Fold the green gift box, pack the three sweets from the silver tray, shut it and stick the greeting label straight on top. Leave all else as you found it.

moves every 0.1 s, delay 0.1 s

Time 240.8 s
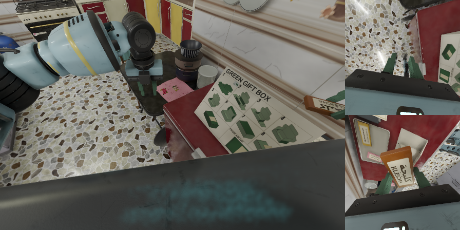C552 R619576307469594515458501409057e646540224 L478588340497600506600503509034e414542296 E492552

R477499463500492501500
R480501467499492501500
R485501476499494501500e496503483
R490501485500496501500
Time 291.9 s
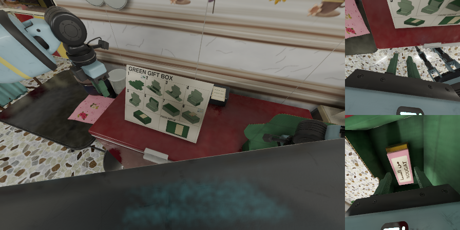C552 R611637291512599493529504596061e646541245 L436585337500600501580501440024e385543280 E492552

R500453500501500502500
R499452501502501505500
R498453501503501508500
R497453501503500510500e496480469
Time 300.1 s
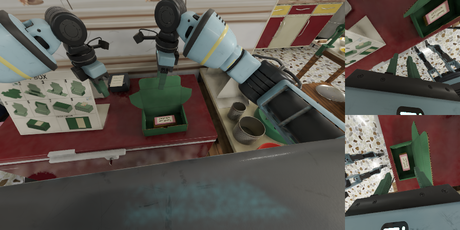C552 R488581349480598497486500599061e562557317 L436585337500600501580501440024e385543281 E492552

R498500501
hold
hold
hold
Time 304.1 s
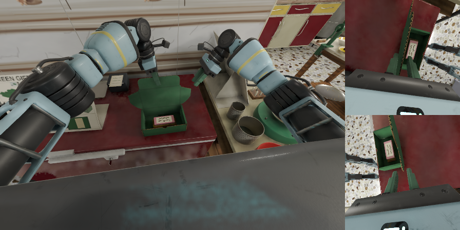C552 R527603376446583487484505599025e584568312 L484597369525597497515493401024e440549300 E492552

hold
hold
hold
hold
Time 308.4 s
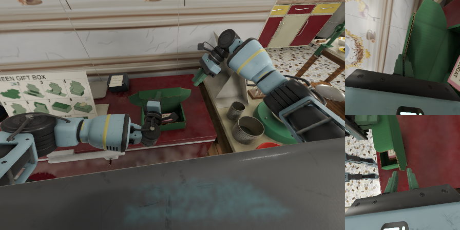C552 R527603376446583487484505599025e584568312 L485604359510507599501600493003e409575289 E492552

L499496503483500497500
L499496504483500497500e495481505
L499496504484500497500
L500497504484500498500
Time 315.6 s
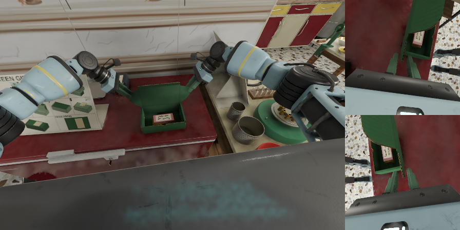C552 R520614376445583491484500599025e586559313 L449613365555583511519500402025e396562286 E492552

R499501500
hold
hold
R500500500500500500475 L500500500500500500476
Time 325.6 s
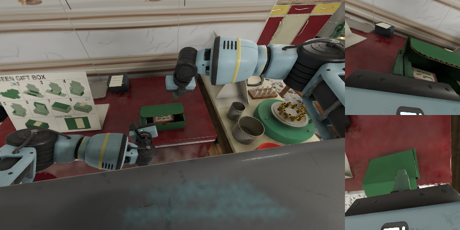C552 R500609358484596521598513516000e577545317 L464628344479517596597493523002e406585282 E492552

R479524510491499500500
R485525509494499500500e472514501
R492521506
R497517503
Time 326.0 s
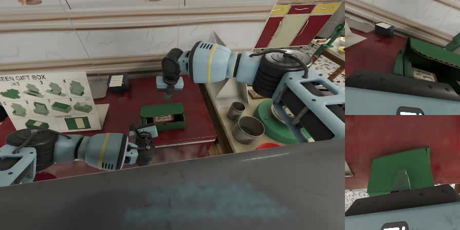C552 R492619362484598508598514516000e564551317 L464628344479517596597493523002e406585282 E492552

R499513501
R500508501500500500500
R500504501
hold
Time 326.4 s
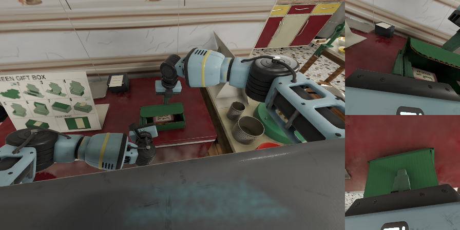C552 R491624363484598508598514516000e563554317 L464628344479517596597493523002e406585282 E492552

hold
L500500500500500499516
hold
L500500500
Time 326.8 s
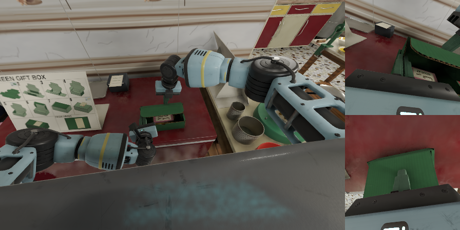C552 R491624363484598508598514516000e563554317 L464628344479517596597493523015e406585282 E492552

hold
hold
L501499496
L502497491
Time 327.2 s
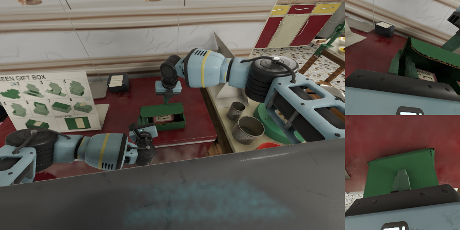C552 R491624362484598508598514516000e563554317 L464628343479517596597492523018e406585282 E492552

L503496484
L504496478
L506496476e503503499
L510494477499500501500e506502502
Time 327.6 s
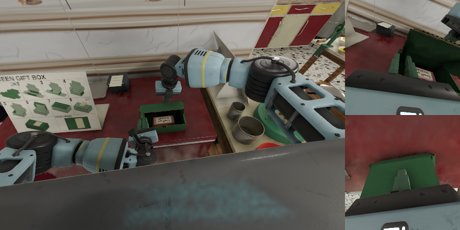C552 R491624362484598508598514516000e563554317 L466626335479518596597492523018e406587281 E492552

R500500499 L516493478497503501500e507501502
R500501498 L521493479495506501482e506500503
R500502498 L524489483494507501500e508496506
R501504497 L526486488493508502500e509494508
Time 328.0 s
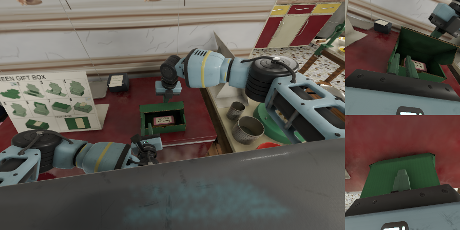C552 R491625362484598508598514516000e564554317 L474622325486524596599495516003e409586283 E492552

R501503497 L527483496493509502500e509490510
R500502497 L527483503493509502500e509487511
R500502498 L523485509494507501500e508487510
R500502498 L518489512496505501500e507489508
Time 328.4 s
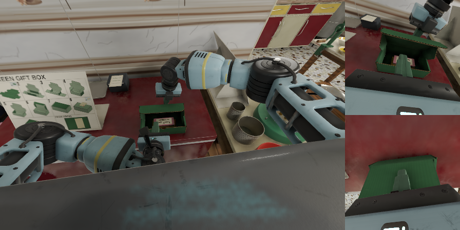C552 R491625361484598508598514516000e564554317 L485615326497533594600499504000e412581287 E492552

R500503498 L513495514497504501500e505492505
R500503498 L509499515498503500500e503494504
L506500512498502500500
L504501508
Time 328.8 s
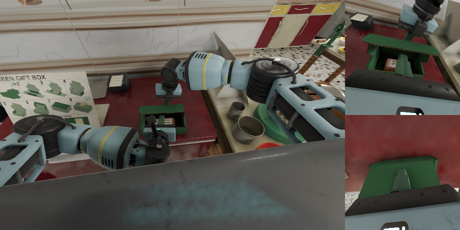C552 R492626360484598508598514516000e565555317 L490614332500537593600500500000e414578289 E492552

L502500505
hold
hold
R500500500 L499498495
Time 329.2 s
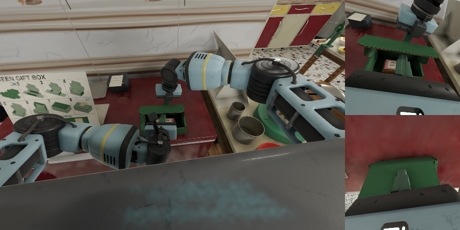C552 R492626360484598508598514516000e565555317 L490614333501537593600500499000e414578289 E492552

L499495489
L497490486500501500500
L496486487
L495481492499501500500e492488502
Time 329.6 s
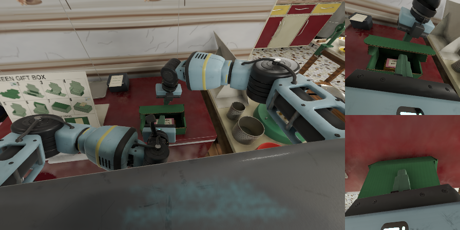C552 R492626360484598508598514516000e565555317 L489610328502537593600500498000e413578289 E492552

L494478498498502500500e489483503
L493482505498503500500
L492490511498503500500
L493496516
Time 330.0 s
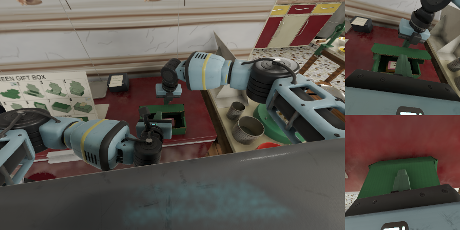C552 R492626360484598508598514516000e565555317 L486603329505540592600500494000e407571289 E492552

L496501519
L498505515
L499505509
L500507502
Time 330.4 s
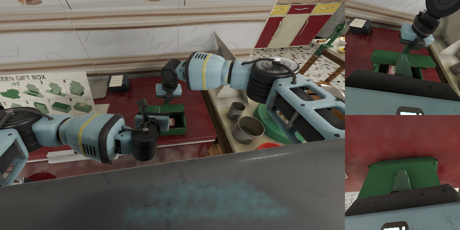C552 R492626360484598508598514516000e565555317 L485604336506540592600500494000e405571288 E492552

R500500499 L501510497e502502500
L502510496
L502509498
L501510498499500501500
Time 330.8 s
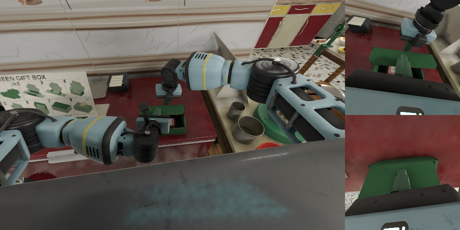C552 R492627360484598508598514516000e565555317 L486608335506540592600500494000e406572288 E492552

L501511498
R500500499 L502512498
R500501498 L502512498
R500502498 L501512498
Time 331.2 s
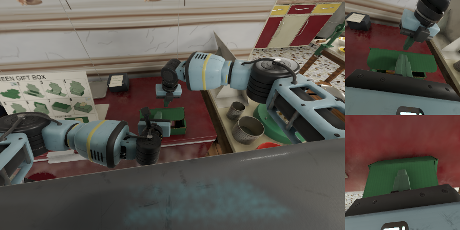C552 R492627360484598508598514516000e565555317 L486612334505540591600500494000e408575288 E492552

R500502498 L501512497
R501501498 L501513496e503505499
R501501498 L502512497
L501508499
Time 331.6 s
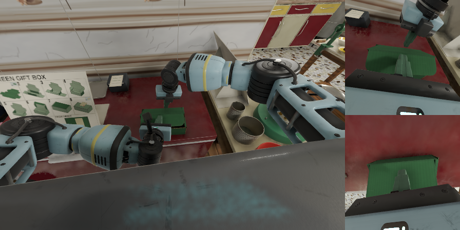C552 R492627359484598508598514516000e566555317 L487617332505540591600500494000e409578287 E492552

hold
R500500500
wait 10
L500501501500500500500
hold
R499500499500497501500
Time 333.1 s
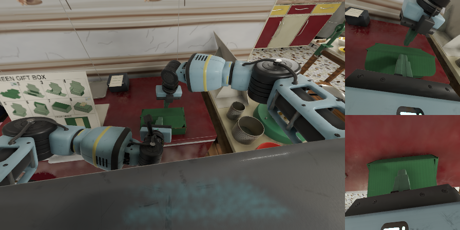C552 R492627359484598508598514516000e566555317 L487618332506540591600500494000e409579287 E492552

R499500497500494503500
R498500496499490506500
R498500496498487508500
R498500495498486508500
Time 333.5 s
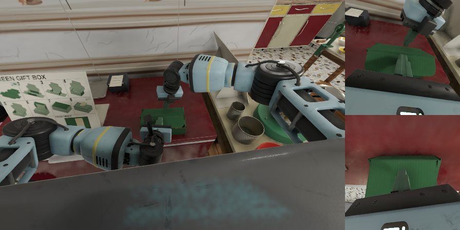C552 R491627357476597504593522530000e569557317 L487618332506540591600500494000e409579287 E492552

R498500495499486508500
R498501495499486508500
R499502496499488507500 L500500500499500500500
R500502497499491505500 L499497498496500499500
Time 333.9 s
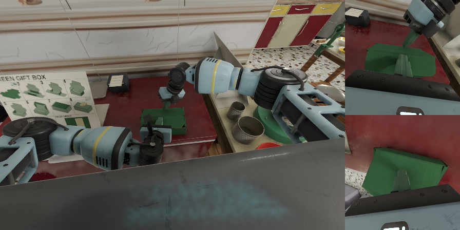C552 R490628355465593496582533547000e573561316 L487618332505540591600500494000e409579287 E492552

R500502498500495503500 L499494495493500498500
R500501499500498501500 L500490492489501497500
L501490489485501497500
L502493489483501496500e494488502
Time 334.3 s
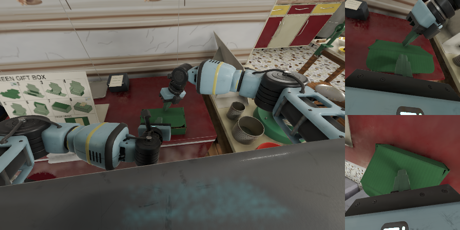C552 R490628354462593495579535551000e574562315 L487615329508554584600495493000e406576287 E492552

L502499491483500496500e495490502
L501501491483500496500e495493501
L502501491483501496500
L502501491484501497500
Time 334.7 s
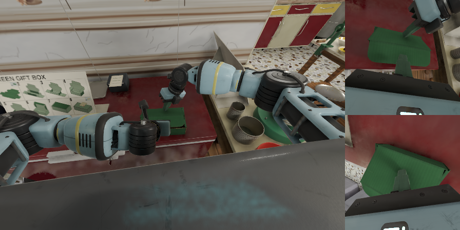C552 R490628354462593494579535551000e574562315 L488614324513573567599488495000e404572287 E492552

L502501491484501497500
L501501490483500496500
L501501490483500496500
L502502491483501496500
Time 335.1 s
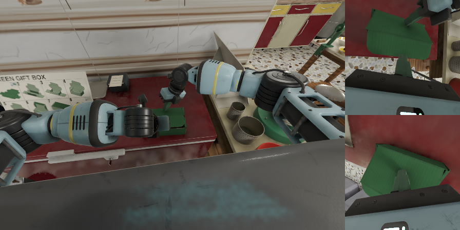C552 R490628354462593494579535551000e574562315 L489614320517587547598481498000e402571287 E492552

L501504493483501496500e498496500
L501506495484501496500
L501506496484500496500
L502507496483500497500
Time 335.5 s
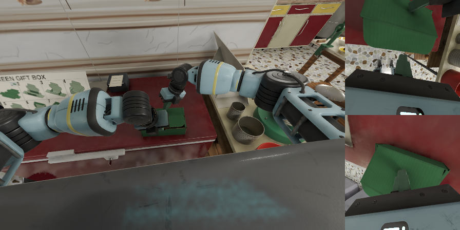C552 R490628354462593494579535551000e574562315 L489617317523594523597475503000e401571287 E492552

L502506496483501497500
L501506496484501496500
L501507497484501496500
L500510499485501496500
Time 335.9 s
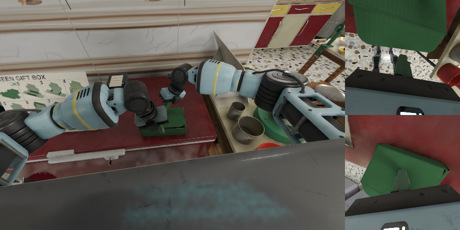C552 R490628354463593494579535551000e574562315 L490620316529596499596472508000e403573287 E492552

L500511501487500497500
L500510501490500498500
L501507501493500498500
L500503501
